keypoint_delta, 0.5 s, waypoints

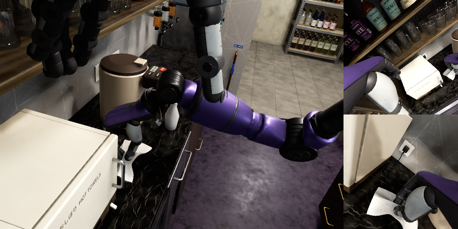R -95 713 802, 4 100 -1, -96 4 28, 3, tips 26 62 218, 41 89 219, 11 94 219, -17 71 115, -38 69 103. L -21 164 357, 0 100 0, 96 0 -28, 168, tips 26 18 216, 37 -182 218, 7 -183 219, -22 -184 213, -49 -181 180. Camera 1671, 7 54 84, 99 -12 0

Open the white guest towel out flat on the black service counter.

R526481493478501506487498504t501514497i499497499m500493498r500501490l502502492 L500500500
